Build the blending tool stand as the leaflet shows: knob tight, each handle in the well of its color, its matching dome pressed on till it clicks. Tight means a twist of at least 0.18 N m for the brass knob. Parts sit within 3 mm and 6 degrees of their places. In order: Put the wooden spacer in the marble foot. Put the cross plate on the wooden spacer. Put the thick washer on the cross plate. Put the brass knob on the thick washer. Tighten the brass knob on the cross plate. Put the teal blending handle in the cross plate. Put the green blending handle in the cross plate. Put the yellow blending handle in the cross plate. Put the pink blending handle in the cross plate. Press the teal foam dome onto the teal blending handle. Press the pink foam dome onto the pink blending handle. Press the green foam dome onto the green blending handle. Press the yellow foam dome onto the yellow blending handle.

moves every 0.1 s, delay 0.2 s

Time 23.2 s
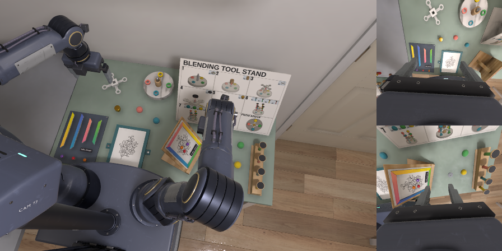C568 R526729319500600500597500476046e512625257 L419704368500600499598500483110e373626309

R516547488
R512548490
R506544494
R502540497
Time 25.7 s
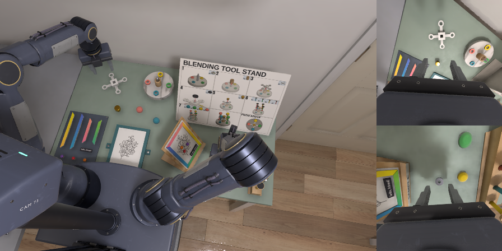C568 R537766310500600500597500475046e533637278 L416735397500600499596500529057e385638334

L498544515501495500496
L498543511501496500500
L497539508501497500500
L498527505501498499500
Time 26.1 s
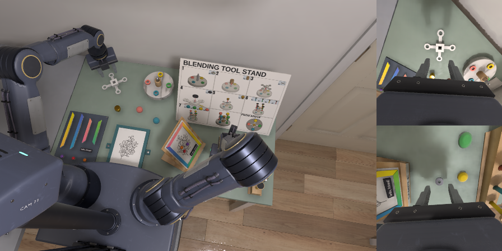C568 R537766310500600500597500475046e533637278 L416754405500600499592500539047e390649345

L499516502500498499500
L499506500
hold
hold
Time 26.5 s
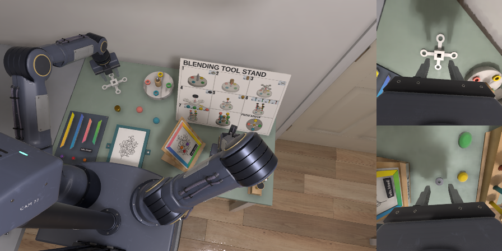C568 R537766310500600500597500475046e533637278 L415765407501600499591500542047e392656350

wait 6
L499501499
L499504499501500500497
L498509499
L498513499
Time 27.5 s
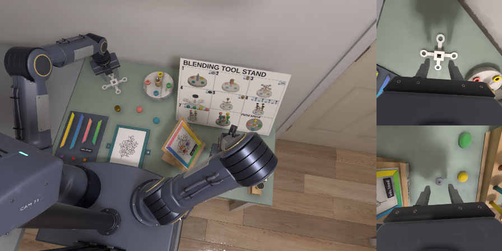C568 R537766310500600500597500475046e533637278 L415766407501600500591499542047e392657351

L498516500
L499518500
L499517499
L499515499
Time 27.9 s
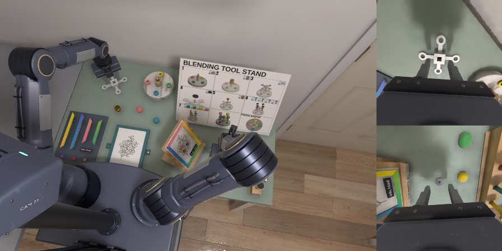C568 R537766310500600500597500475046e533637278 L415771407501600500591499542044e393659352

L499511500
L499506500
L499502500500500500497
hold
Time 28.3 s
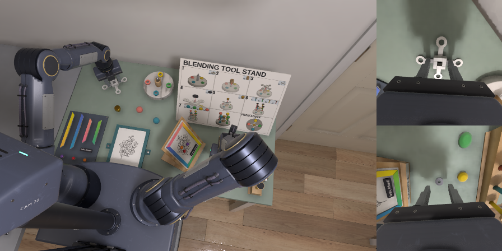C568 R537766310500600500597500475046e533637278 L415777407501600500591499542044e393663355

hold
L500499499500500500493
L500499499500500500493
L500499499501500500493
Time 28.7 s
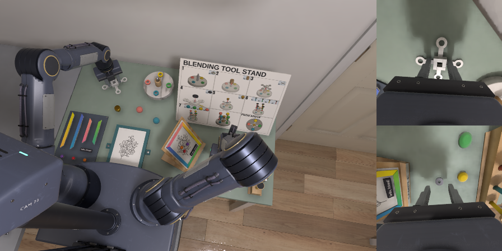C568 R537766310500600500597500475046e533637278 L415778407500600500591500542037e394664355

L499499499501500500493
hold
hold
L500500499500500500493
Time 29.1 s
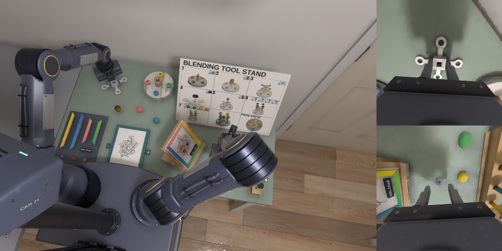C568 R537766310500600500597500475046e533637278 L415778407500600500591500542031e394663355

L500500499500500500504
hold
L499499500500500500500
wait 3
L500494499500501500500
L500487499
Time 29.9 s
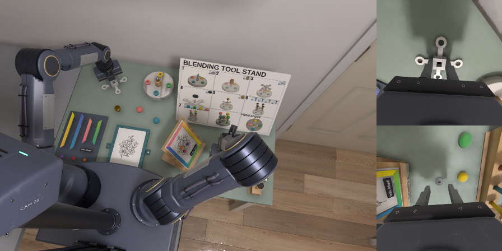C568 R537766310500600500597500475046e533637278 L415778407500600500591500542031e394664355

L499476499500503500500
L498466499500504500500
L501456500500505500500
L506452499499506500500
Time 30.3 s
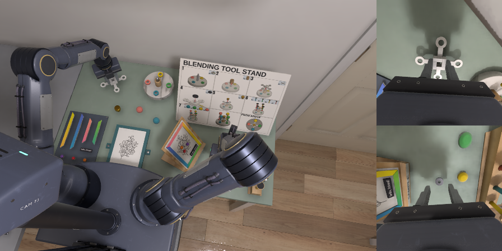C568 R537766310500600500597500475046e533637278 L415771407500600500592500539031e393660353

L515453499499506500500
L523458498500507500500
L532466497500511500500
L538476496500514500500
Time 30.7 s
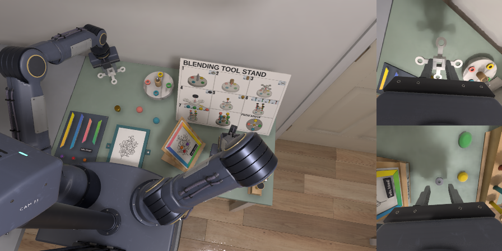C568 R537766310500600500597500475046e533637278 L419751407500600500595500531031e392652347

L544486495500516500500
L546493495500515500500
L550496494500514500500
L551496495500513500500
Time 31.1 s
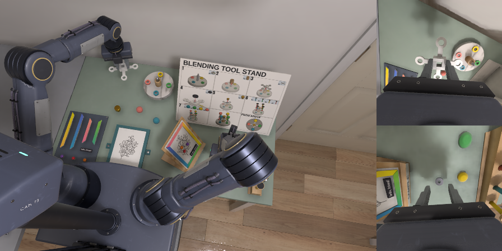C568 R537766310500600500597500475046e533637278 L436743406500600500599500511031e398650345

L549497495501512500500
L548498496501512499500
L538502496500510500500
L527508497500507500500
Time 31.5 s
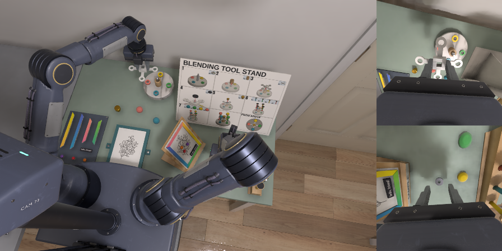C568 R538766310500600500597500475046e533637278 L460741404500600500599500490031e413657346

L515511498500504499500
L505511499
hold
L498502499
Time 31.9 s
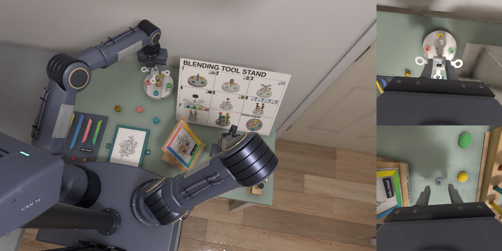C568 R537766310500600500597500475046e533637278 L468745403500600500599500483031e418662347

hold
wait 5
L498502499
L498505499
L499509500
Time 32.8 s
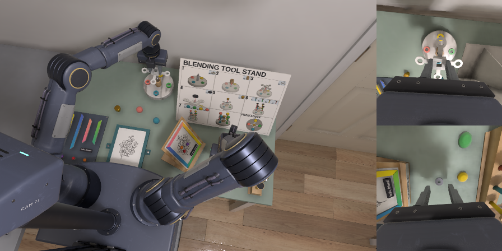C568 R537766310500600500597500475046e533637278 L468746403500600500599500483031e418662347

L499512500
L499514500
L499513499
L499511499
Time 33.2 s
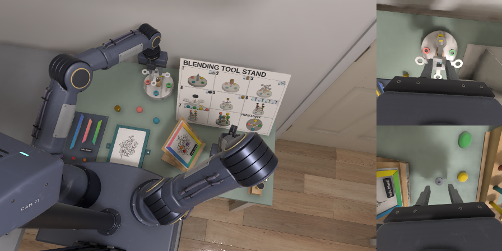C568 R537766310500600500597500475046e533637278 L468750403500600500599500483031e419663348

L499510499
L499508499
L499508499
L499505499
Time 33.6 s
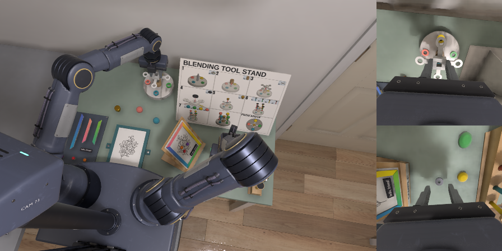C568 R537766310500600500597500475046e533637278 L468756403500600500599500483031e419666349

L499503499
hold
hold
hold
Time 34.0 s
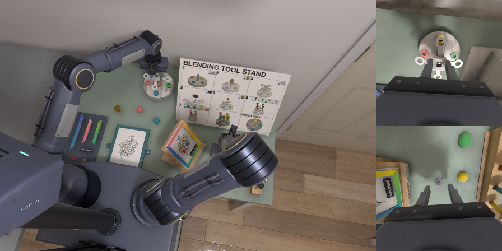C568 R537766310500600500597500475046e533637278 L468758403500600500599500483031e420667349

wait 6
L499500499
hold
L499501500
L499501500
L500502499
